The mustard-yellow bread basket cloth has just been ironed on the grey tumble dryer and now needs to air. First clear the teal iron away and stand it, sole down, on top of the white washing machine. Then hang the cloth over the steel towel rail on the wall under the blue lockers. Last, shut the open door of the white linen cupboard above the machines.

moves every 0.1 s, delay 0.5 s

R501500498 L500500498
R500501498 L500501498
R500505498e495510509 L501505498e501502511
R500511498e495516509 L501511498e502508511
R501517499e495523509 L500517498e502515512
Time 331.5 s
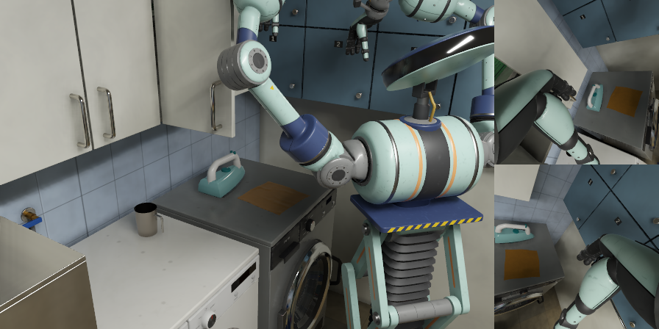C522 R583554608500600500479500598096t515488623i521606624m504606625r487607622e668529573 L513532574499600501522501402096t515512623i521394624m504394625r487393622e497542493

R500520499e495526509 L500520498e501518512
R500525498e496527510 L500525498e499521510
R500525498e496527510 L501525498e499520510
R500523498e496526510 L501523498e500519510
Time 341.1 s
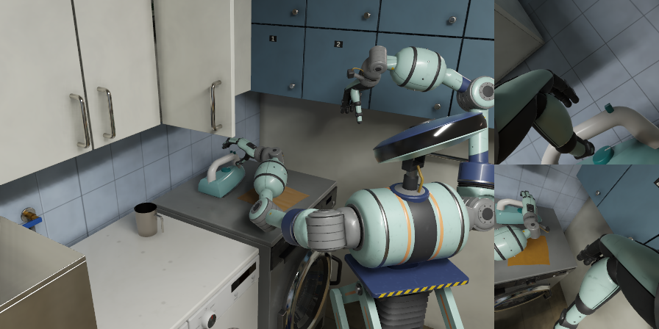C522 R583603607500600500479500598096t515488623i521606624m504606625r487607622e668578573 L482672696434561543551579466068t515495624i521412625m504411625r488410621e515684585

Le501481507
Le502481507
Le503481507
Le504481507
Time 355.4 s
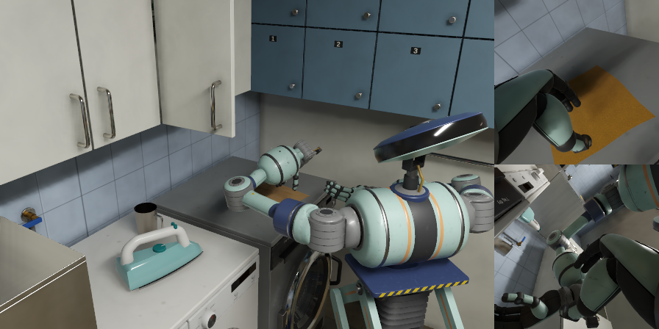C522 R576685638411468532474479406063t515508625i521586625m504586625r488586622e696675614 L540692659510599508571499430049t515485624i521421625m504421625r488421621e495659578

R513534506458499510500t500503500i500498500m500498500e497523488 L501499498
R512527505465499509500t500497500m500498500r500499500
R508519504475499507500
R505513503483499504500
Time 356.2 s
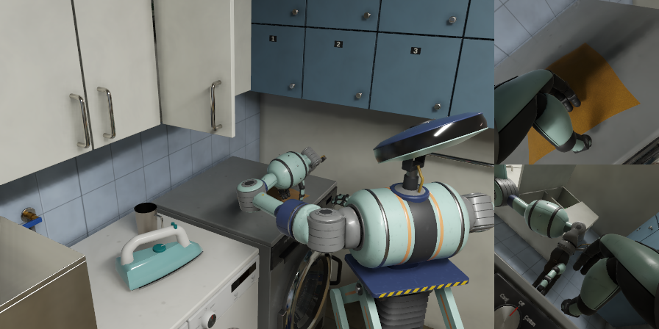C522 R586713645415504553488401488052t515515625i521581626m504582625r488582622e699699602 L544705661511599499576491435049t515485624i521421625m504421625r488420621e502665583

hold
hold
hold
R500498498
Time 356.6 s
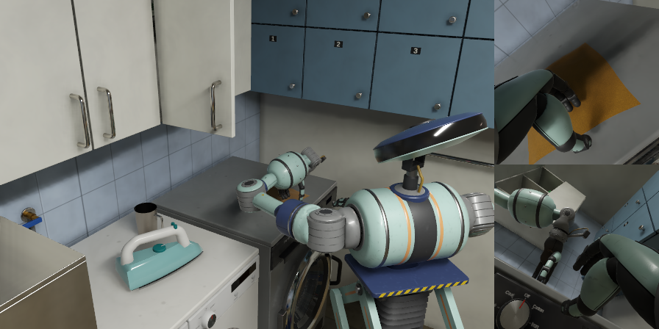C522 R587717646415509551493400504053t515513625i521581626m504581625r488582622e700701600 L544705661511599499576491435049t515485624i521421625m504421625r488420621e502665583

hold
R501498498
R501499498 L501499498
hold
L500500499
L497504499
L495507499
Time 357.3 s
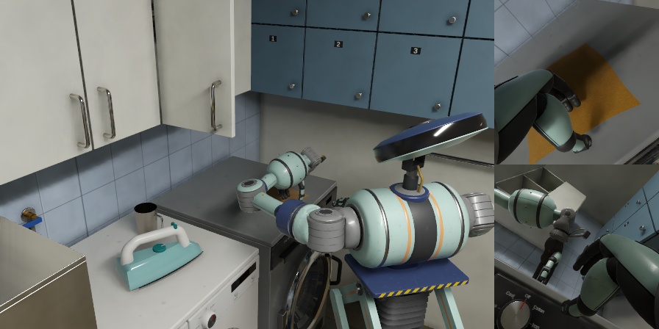C522 R587717645414509551492400504053t515513625i521581626m504581625r488582622e700701600 L544705661511599499576491435049t515485624i521421625m504421625r488420621e502665583

L496506499
L502504498
L511502497
L520502496
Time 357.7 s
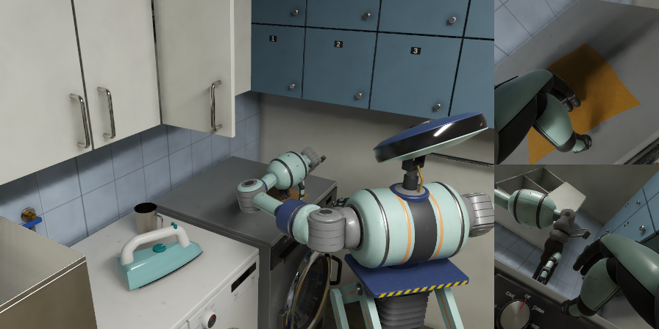C522 R587717645414509551492400504053t515513625i521581626m504581625r488582622e700701600 L544705661511599499576491435049t515485624i521421625m504421625r488420621e502665583

L526502495
L529501494m500499501
L531500493
L532500493
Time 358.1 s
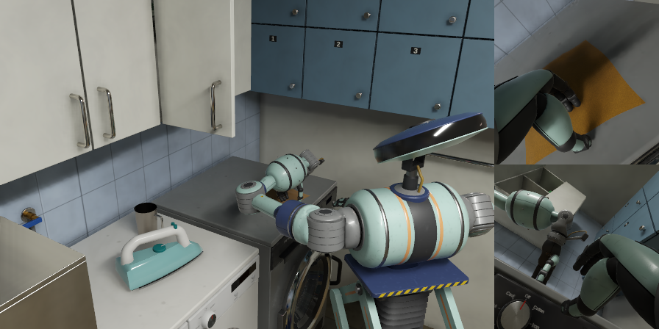C522 R587717645414509551492400504053t515513625i521581626m504581625r488582622e700701600 L543707661511599500576491435049t515485624i521421625m504421625r488420621e502666582

L531500494
L529499495
L525499495m500500501
L517499496
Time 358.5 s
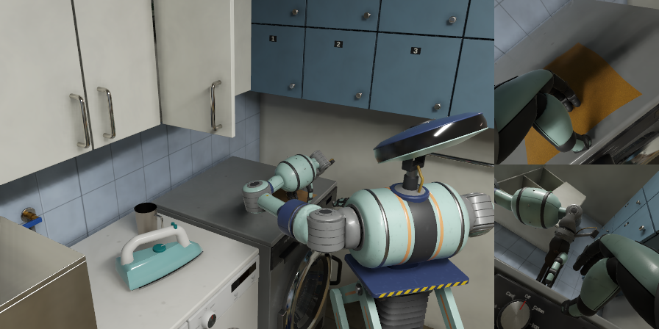C522 R587717645414509551492400504053t515513625i521581626m504581625r488582622e700701600 L554707660511599500576492435049t515485624i521421625m504421625r488420621e507667585

L509500497
hold
hold
L500500498m499500500
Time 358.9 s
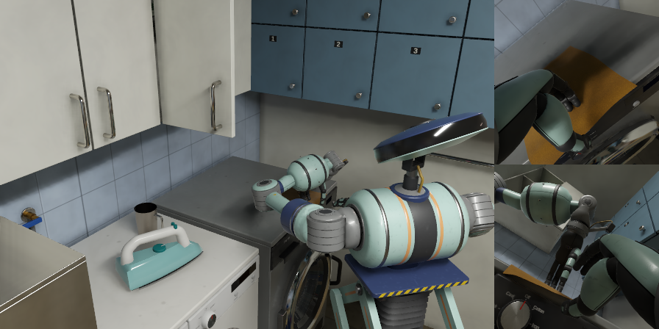C522 R587717645414509551492400504053t515513625i521581626m504581625r488582622e700701600 L566707658511599500576491435049t515485624i521421625m504420625r488420621e515668589

hold
hold
hold
Lm500499500
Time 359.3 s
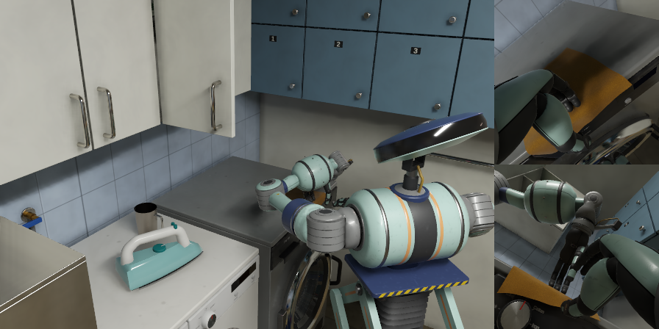C522 R587717645414509551492400504053t515513625i521581626m504581625r488582622e700701600 L569707658511599500576491435049t515485624i521421625m504421626r488420621e518668591

hold
L500494499
L500486499m501499500
R497499501 L497472497501501501500m501500500e499479502
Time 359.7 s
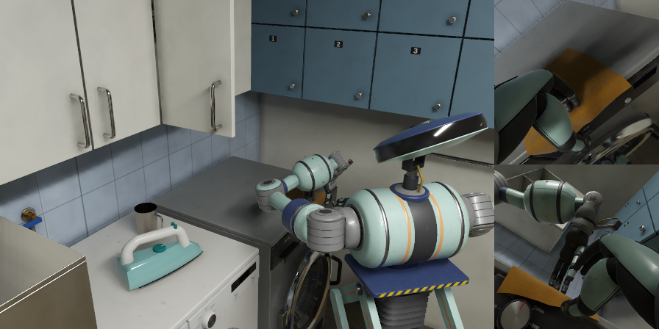C522 R587717645414509551492400504053t515513625i521581626m504581625r488582622e700701600 L569707658511599500576491435049t515485624i521421625m503421625r488420621e518668591

R493498504 L491461493503501503500e492460500
R486497509 L477460487506502506500e479455492
R479497515 L461467479509504510500e466461482
R475497518 L450475474511505513500e458474474
R474497518 L447479473512506514500e458486470
R479497515 L448479473512506514500e458492466
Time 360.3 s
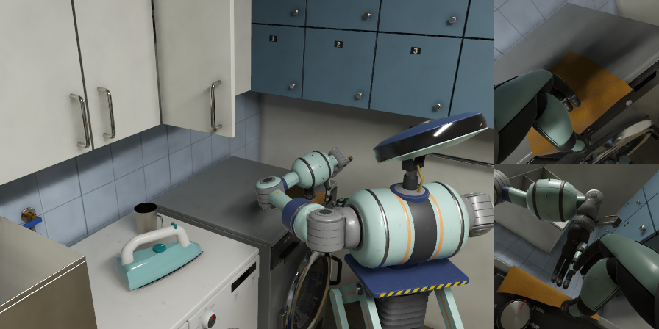C522 R587717646414509551492400504053t515513625i521581626m504581625r488582622e700701600 L569702658511599500575492435049t515485624i521421625m504420625r488420621e518664591

R485497511 L449479472511506514500e459494462
R492498505 L454481474510505513500e466497464
L459483478510504512500e471501466
L466487482508503510500e477502470
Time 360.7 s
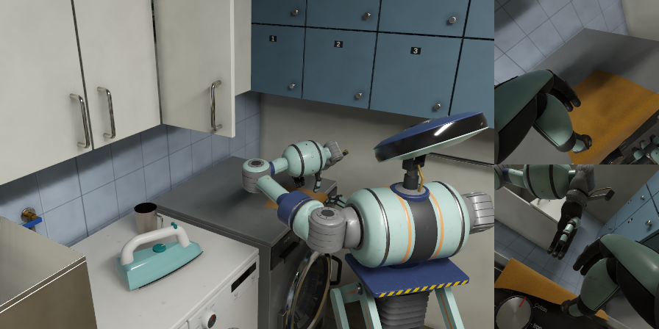C522 R579716652414508551493400504053t515513625i521581626m504581625r488582622e691702603 L554688651497599512572510431049t515485624i521421625m504420625r488420621e503647583

R501500499 L473489485506503508500e482502474
L483492490504502505500
L493496495
hold
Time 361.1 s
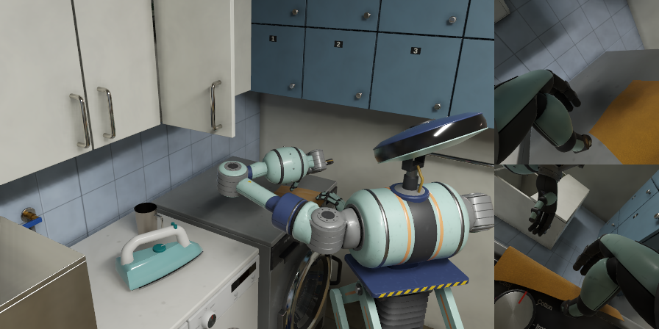C522 R572715657414508551493400504053t515513625i521581626m504581625r488582622e684702606 L532679640480593530561536429049t515485624i521421625m504420625r488420621e485643566

hold
R500499499
hold
R499499499
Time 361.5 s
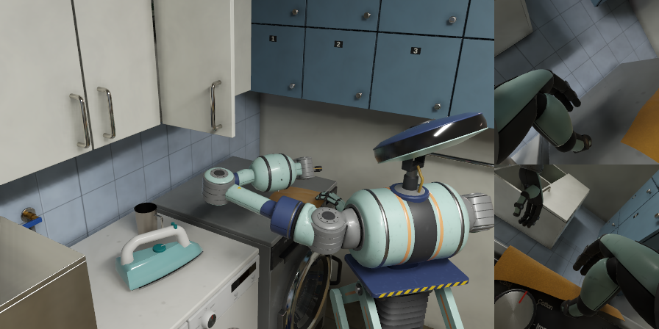C522 R572716657414509551492400504053t515513625i521581626m504581625r488582622e684702606 L520674634470587540553550431049t515485624i521421625m504420625r488420621e476643554

R498499500
R497499501
R496499501
R496499501
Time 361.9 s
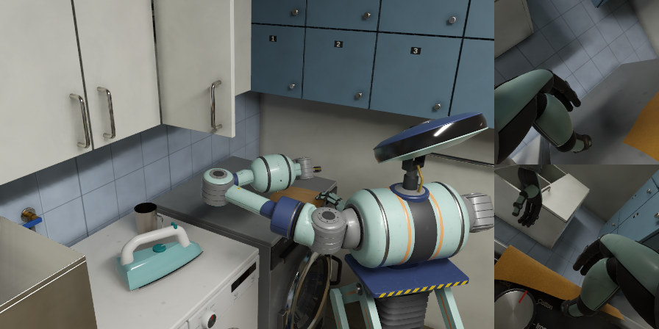C522 R572716657414509551492400504053t515513625i521581626m504581625r488582622e684702606 L519674634470587540552550431049t515485624i521421625m504420625r488420621e476643553

R496498501
R501498498
R501499498
hold
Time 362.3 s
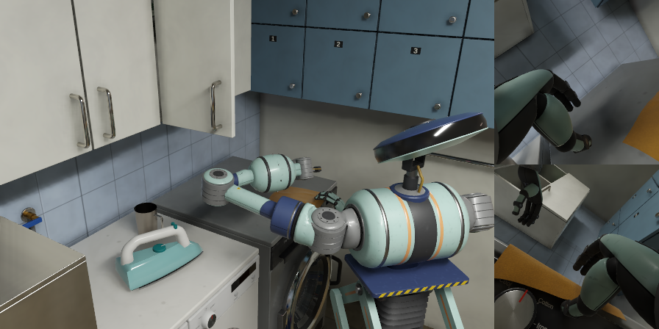C522 R571716658414509551492400504053t515513625i521581626m504581625r488582622e683702606 L519674634470587540553550431049t515485624i521421625m504420625r488420621e476643553

hold
hold
L500499498
Rt500503500i500497500m500497500r500497500
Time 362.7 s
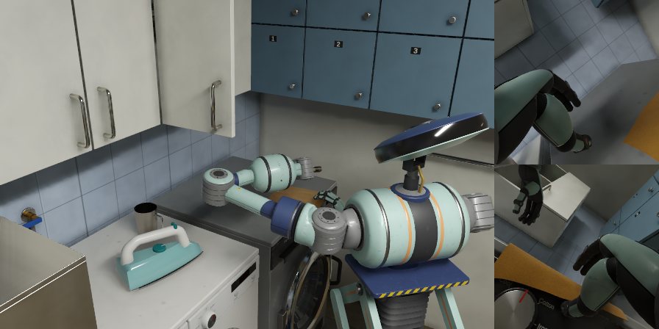C522 R570715658414509551492400504054t515512625i521581626m504581625r488582622e682702606 L519674634470587540553550431049t515485624i521421625m504420625r488420621e476643553

R501498498t500505500i500495500m500495500r500495500
R502496498i500495500m500495500
R502496498t500505500i500495500m500495500r500495500
R501496498t500504500i500495500m500495500r500495500
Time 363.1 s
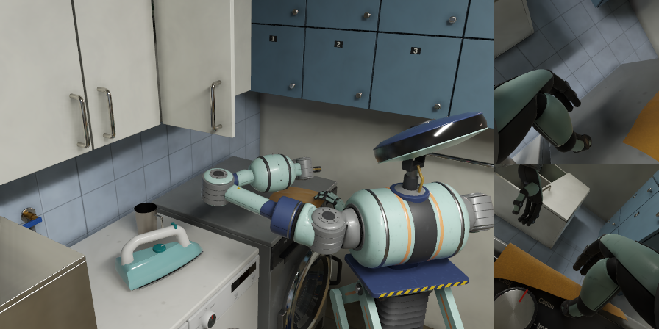C522 R570716658414509551492400504054t515513625i521581626m504581625r488582622e682702606 L519674634470587540553550431049t515485624i521421625m504420625r488420621e476643553

R501496498t500504500i500494500m500495500r500495500
R501496498t500504500i500494500m500495500r500495500
R501496499t500505500i500494500m500495500r500495500
R500496499t500505500i500494500m500495500r500495500
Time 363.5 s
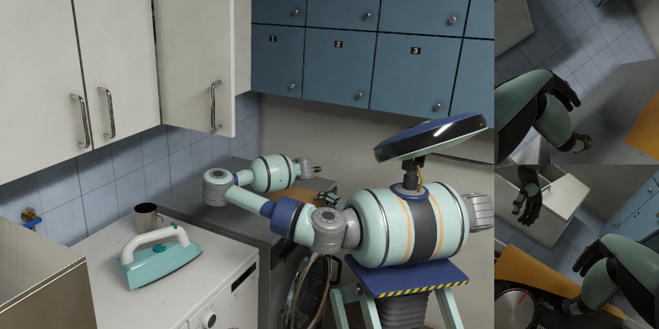C522 R571715658414509551492400504046t515516625i521577626m504577625r488578622e683702606 L519674634470587540553550431049t515485624i521421625m504420625r488420621e476643553

R500496499t500505500i500494500m500495500r500495500
R500496498t500505500i500494500m500495500r500495500
R501496498t500506500i500494500m500495500r500495500
R501496498t500506500i500494500m500495500r500495500
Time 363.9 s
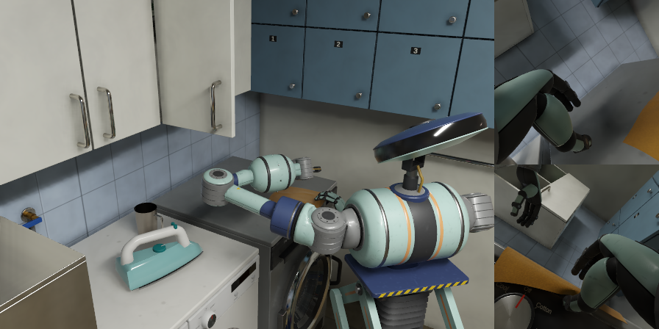C522 R571714658414509551492400504035t515521625i521570626m504571625r488572622e684702606 L519674634470587540553550431049t515485624i521421625m504420625r488420621e476643553

R500496499t500505500i500494500m500495500r500495500
R500496499t499506500i500494500m500495500r500495500
R500496499t499506500i500494500m500495500r500495500
Rt500506500i500493500m500495500r500495500
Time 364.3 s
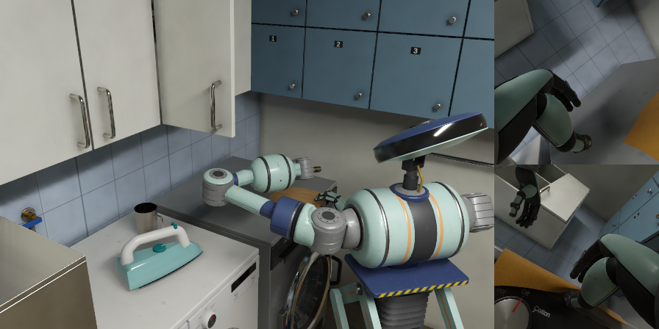C522 R571713658414509551492400504022t515527625i521563626m504565625r488565622e684701606 L519674634470587540553550431049t515485624i521421625m504420625r488420621e476643553

R500497498t500506500i500493499m500495500r500495500
Rt500506499i500494498m500494499r500495500
Rt500508499m500494499r500495500
Rm500495500r500495500
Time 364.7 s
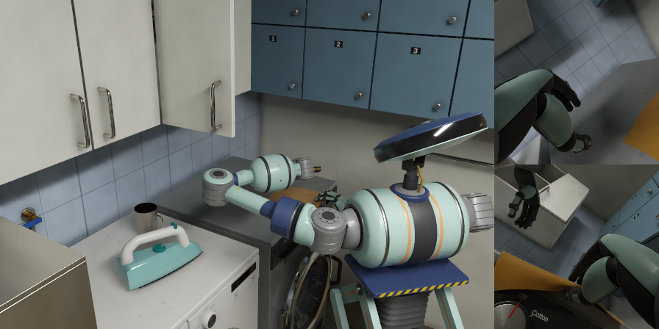C522 R571712658414509551492400504009t515533625i521556626m504558626r488559622e684701607 L519674634470587540553550431049t515485624i521421625m504420625r488420621e476643553

Rt501508497m500499499r500495500
Rt503521492i498487495m500495497
Rt504532485i498480491m500492495
R501495498t505535482i498478490m501491495
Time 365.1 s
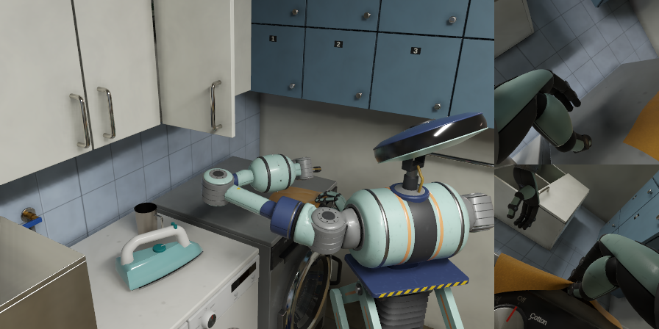C522 R571711658414509551492400504000t515538625i521551626m504552625r488553622e685701607 L519674634470587540553550431049t515485624i521421625m504420625r488420621e476643553

R500488498
R499478500
R497470501e498488508
R496463501
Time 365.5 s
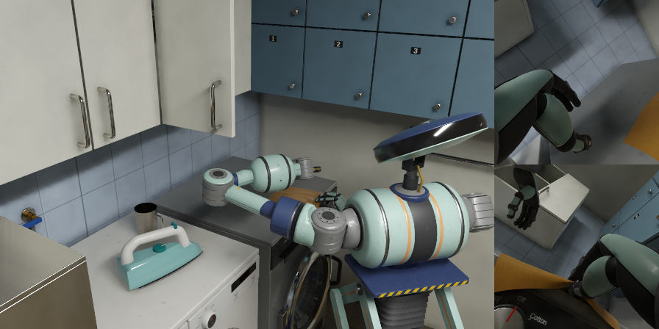C522 R571711658414509551492400504000t514540625i521551626m504550625r488547622e685701607 L519674634470587540553550431049t515485624i521421625m504420625r488420621e476643553

R496463501
R497468501
R498477500
R499487499
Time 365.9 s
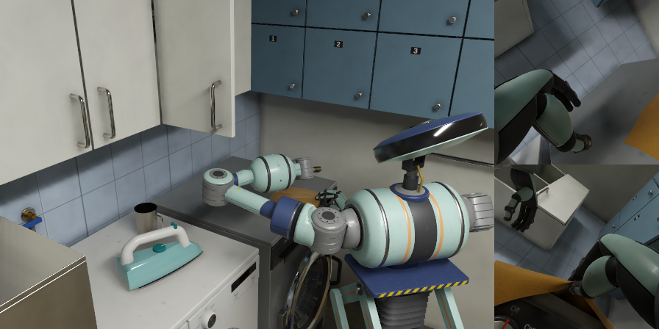C522 R570707658414509551492400504000t514542625i521550626m505550625r488547622e686699607 L519674634470587540553550431049t515485624i521421625m504420625r488420621e476643553

hold
hold
hold
hold
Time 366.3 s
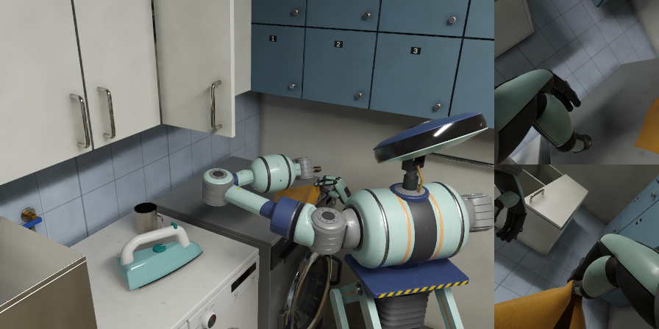C522 R569692659414509551492400504000t514542625i521550626m506550625r488547622e688694609 L519674634470587540553550431049t515485624i521421625m504420625r488420621e476643553

hold
R502491499 L495495493499503499500
R504482501501502501500e498493504 L488490487498506497500
R507468502502505501500e501489505 L478482477497510494500
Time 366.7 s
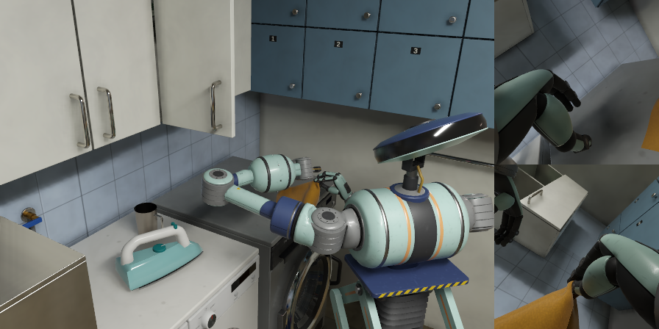C522 R568689660414509551492400504000t514542625i521550626m506550625r488547622e688694610 L519674634470587540553550431049t515485624i521421625m504420625r488420621e476643553

R511457502503506501500 L470476468496513493500
R517449503504508501500 L465472461497515493500
R524447503505511502500 L464470458500515493500
R534451501506515503500e515488498 L464470456503513495500
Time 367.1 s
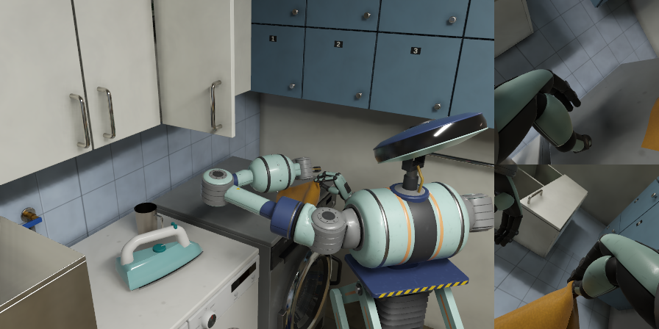C522 R569688660414509551492400504000t514542625i521550626m506550625r488547622e688693610 L519674633471587540552549430049t515485624i521421625m504420625r488420621e475643551

R544458498508518504500e520489495 L464471454506511497500
R554466495510522504500e526495489 L465472452510510499500
R561475493510524504500e527499485 L466474451513508500500
R565479492510525504500e527499483 L467475449515506501500e522533443
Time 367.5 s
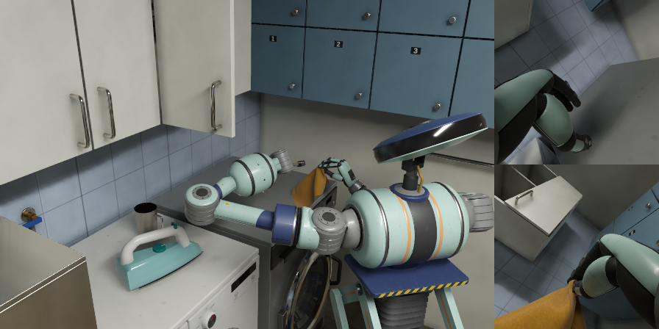C522 R573672662419505559494400501000t514542625i521550626m506550625r488547622e692689610 L507665621486591539542541419049t515485624i521421625m504420625r488420621e466646524

R566481492511525505500e526499482 L467477448517505502500e527536449
R566483493511525505500e524498482 L468479447519504503500e531538456
R566483496511525504500e522496483 L470479447521503503500e532538467
R567484502511524504500e520494484 L470479446522502504500e530541479
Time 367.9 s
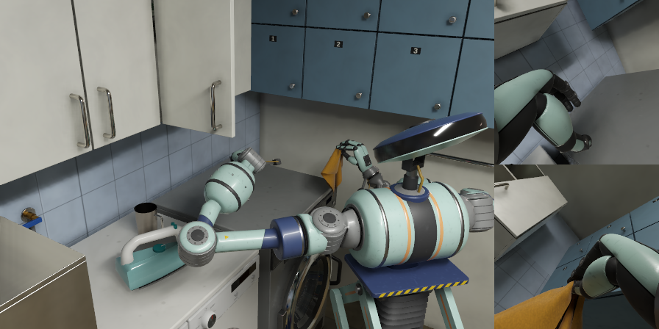C522 R592653663437494577497400491000t514542625i521550626m506550625r488547622e703684607 L493653603498587549530547417049t515485624i521421625m504420625r488420621e467656489

R566485509510522504500e517493486 L472478447521502504500e524541494
R565488519509519504500e512493489 L474474449521501504500e515537507
R563489527508517503500e508494494 L475471452520501505500e505529516
R561491533507515503500e503496499 L477465456517501505500e493516520
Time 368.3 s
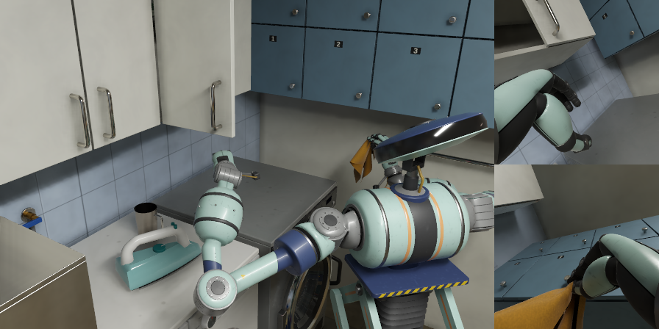C522 R621644661468478592497403476000t514542624i521550626m506550625r488547622e716682599 L480643582500572569522567429049t515485624i521421625m504420625r488420621e481674464

R560491537506514503500e498497504 L479458460515502505500
R556492537505512502500 L482452468512503505500
R553493538504510502500 L484448473510503505500
R546495537503507502500 L488448480507503505500
